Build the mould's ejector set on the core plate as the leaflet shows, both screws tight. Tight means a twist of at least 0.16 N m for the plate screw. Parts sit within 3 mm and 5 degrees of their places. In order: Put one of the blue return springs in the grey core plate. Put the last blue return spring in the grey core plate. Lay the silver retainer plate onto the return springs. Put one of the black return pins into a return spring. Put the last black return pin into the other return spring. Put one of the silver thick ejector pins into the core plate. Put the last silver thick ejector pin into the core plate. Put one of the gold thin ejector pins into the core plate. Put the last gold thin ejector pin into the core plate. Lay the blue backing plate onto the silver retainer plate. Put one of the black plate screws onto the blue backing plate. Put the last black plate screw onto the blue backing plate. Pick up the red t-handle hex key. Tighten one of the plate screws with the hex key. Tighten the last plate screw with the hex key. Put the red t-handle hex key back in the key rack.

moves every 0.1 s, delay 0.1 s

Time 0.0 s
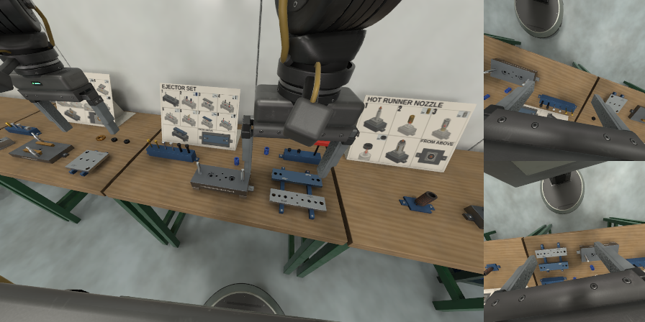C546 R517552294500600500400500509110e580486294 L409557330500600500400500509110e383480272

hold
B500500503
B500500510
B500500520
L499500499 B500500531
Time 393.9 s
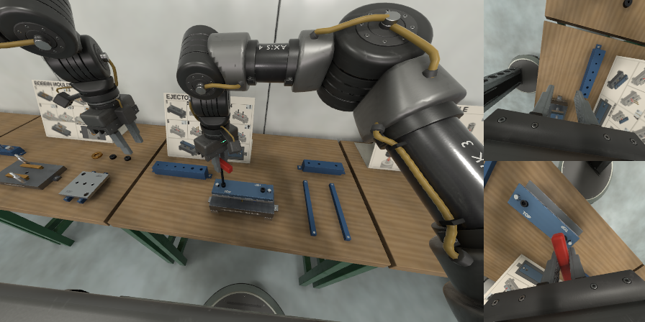C546 R483593332500600500433500426018e541517313 L422576337500600500515500599040e379498294

hold
R500498500
hold
hold
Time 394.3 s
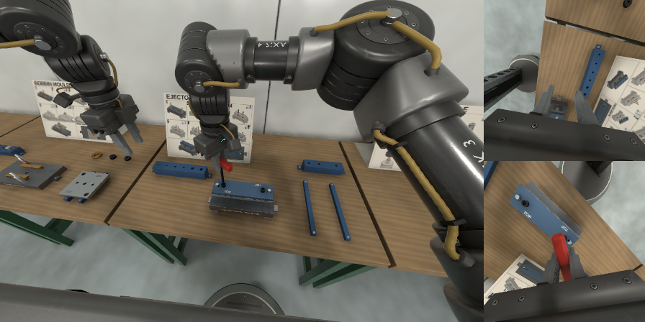C546 R483592332500600500433500426018e541516313 L422576337500600500515500599040e379498294

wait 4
R500499500e499495498
R500499500500492500500
R500499500500477500500
R500500499500464500500
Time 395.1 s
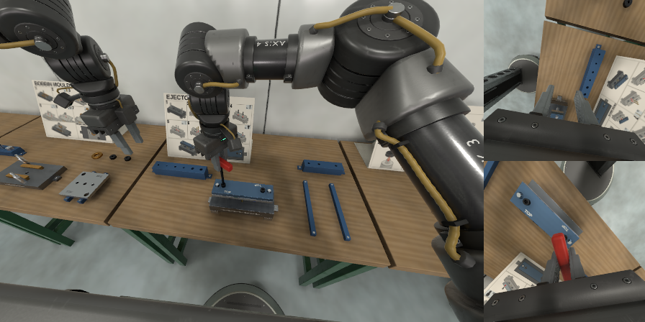C546 R483592332500600500435500424018e540515312 L422577337500600500515500599040e379498294

R500499500500459500500
R501499500500458500500
R500499499500458500500e499489494
R501500499501459500500
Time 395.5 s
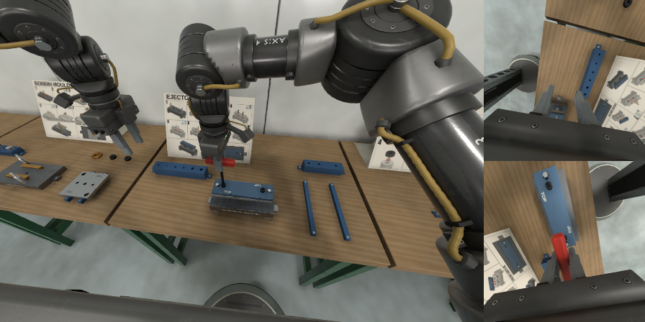C546 R483592332500600500488500401018e540512311 L422577337500600500515500599040e379498294

R500500500500459500500
R500499500500458500500
R500499500500458500500
R500499500500458500500e498489492
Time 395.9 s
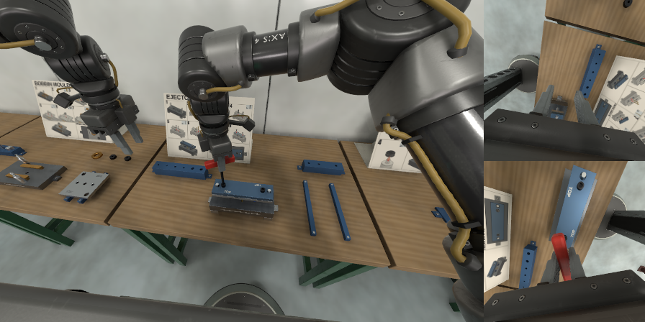C546 R483592332500600500543500410018e540509309 L422577337500600500515500599040e379498294

R500500500500459500500
R500499499500459500500
R500499500500459500500
R500500500500458500500
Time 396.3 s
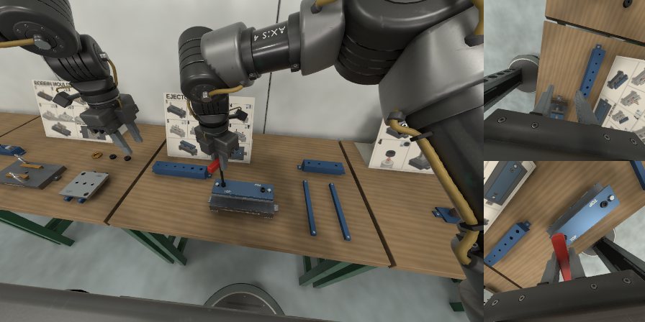C546 R483591332500600500584500446018e539505306 L422576337500600500515500599040e379498294

R501500500500458500500
R500500499500458500500
R500499499500458500500e496488491
R500499500500458500500
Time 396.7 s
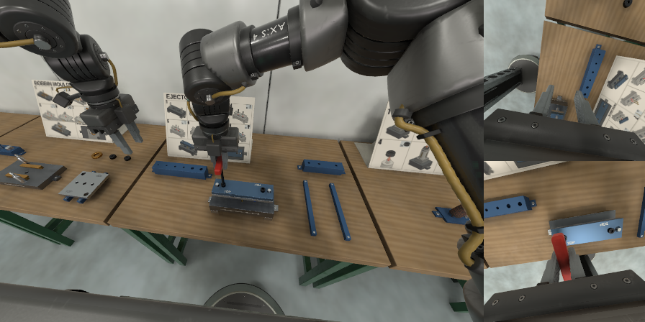C546 R483592332501600500600499493018e538502304 L422576337500600500515500599040e379498293

R500499500500459500500
R500500500500467500500
R501500500500482500500
hold
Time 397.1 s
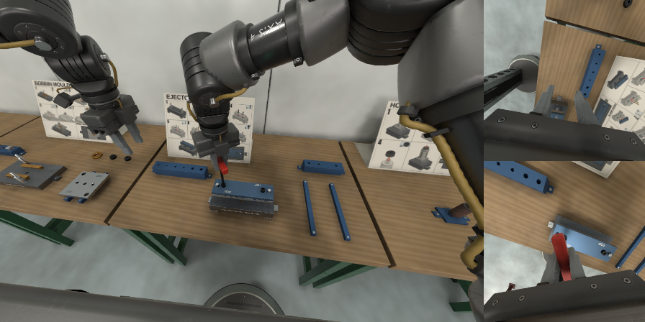C546 R483592332501600500588499548018e536498301 L422577337500600500515500599040e379498294

R500499500
R500499500500500500500
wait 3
R500501500
R501502500
hold
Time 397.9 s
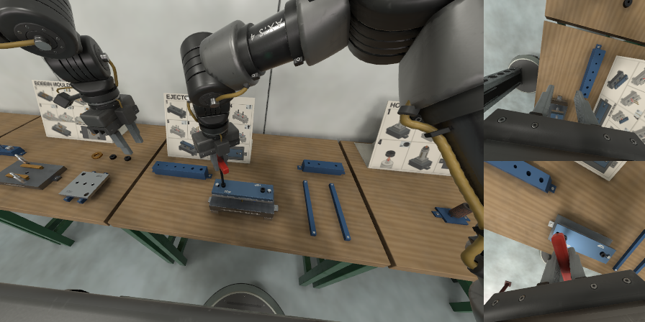C546 R483592332501600500587499549018e536498300 L422577337500600500515500599040e379498294

R501502500
hold
hold
hold
R500502500
hold
hold
hold
R500500500
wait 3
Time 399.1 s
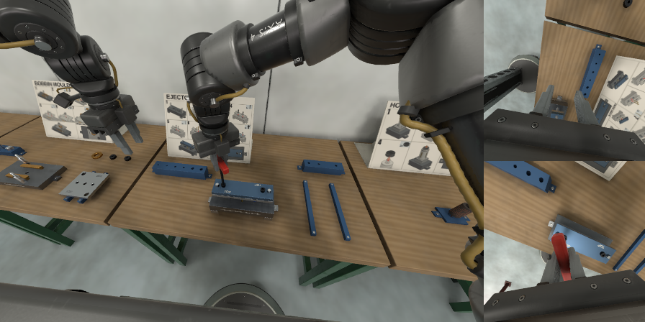C546 R483592332501600500587499549018e536498300 L422577337500600500515500599040e379498294

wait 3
R500501500
hold
hold
R500502500500503500500
R500502500500507500500
R500501500500509500500
R500501500500509500500
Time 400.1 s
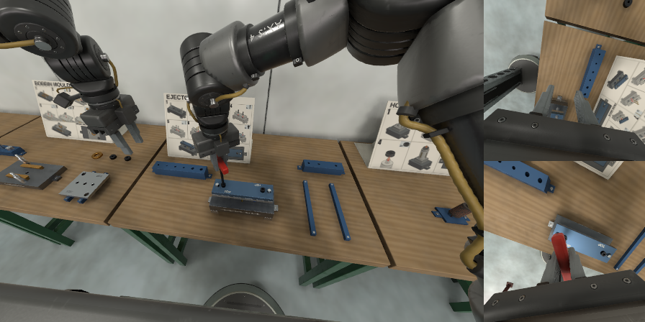C546 R483592332501600500589499546018e536498301 L422577337500600500515500599040e379498294

R500501500500509500500
R500501500500509500500
R501502500500509501500
R501501500500510501500
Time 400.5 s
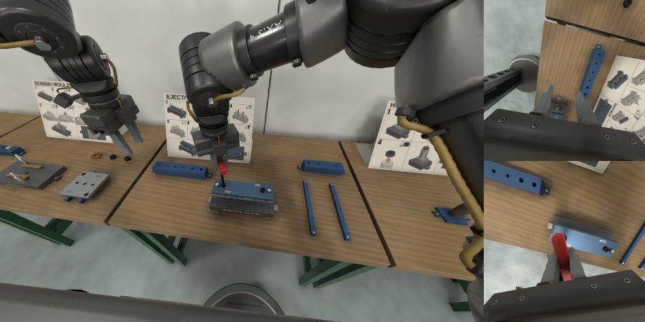C546 R483592332501600500594499535018e536499301 L422577337500600500515500599040e379498294

R500501500500510500500
R500502500500509500500
R500502500500509500500
R500501500500509500500
